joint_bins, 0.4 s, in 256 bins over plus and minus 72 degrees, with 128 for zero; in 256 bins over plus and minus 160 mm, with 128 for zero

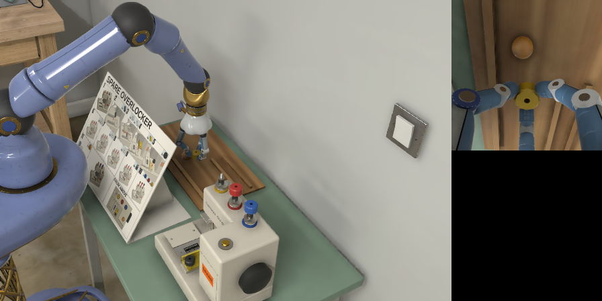R joints 25 53 23 95 -31 38 54, 548 -75 59, 0 0 -100, 77 -63 0, 23, tips 0 -19 146, 17 10 146, -18 10 146. Torso joints 571. Base. Camera -288 -1024 1037, 57 56 -61, 72 -69 4

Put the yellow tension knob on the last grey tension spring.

141 122 136 134 124 131 101 16 128 128 128 128 128 128 128 128 128 128 128 128 128
